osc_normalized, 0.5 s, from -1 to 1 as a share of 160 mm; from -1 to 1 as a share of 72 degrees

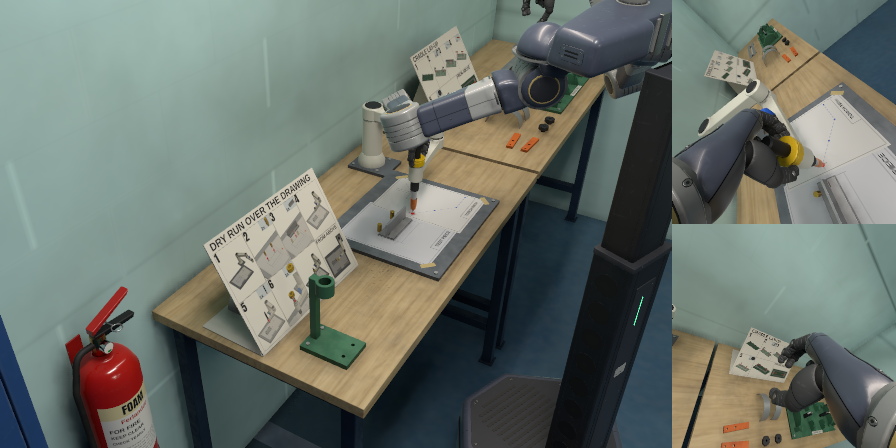R 558 -360 504, 34 0 -94, 94 0 34, 41, tips 15 19 124, 23 74 125, 6 75 125, -10 40 66, -22 39 59. L 500 150 203, 0 0 -100, -40 92 0, 44, tips 15 -17 125, 24 -76 125, 6 -76 125, -10 -41 66, -21 -39 59. Base. Camera -778 1389 1161, 67 -49 -56, -60 -80 0

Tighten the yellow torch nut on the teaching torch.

[-0.001, 0.002, 0.001, 0.000, 0.000, 0.000, 0.16, 0.000, 0.000, 0.000, 0.000, 0.000, 0.000, 0.000, 0.000, 0.000, 0.000, 0.000, 0.000, 0.000, 0.000, 0.000, 0.003, -0.004, -0.006, 0.004, -0.001, -0.216, 0.46, 0.008, -0.092, -0.021, -0.005, 0.057, -0.004, 0.000, 0.051, -0.009, -0.003, 0.000, -0.026, 0.003, -0.004, -0.025, 0.000, 0.000, 0.000]
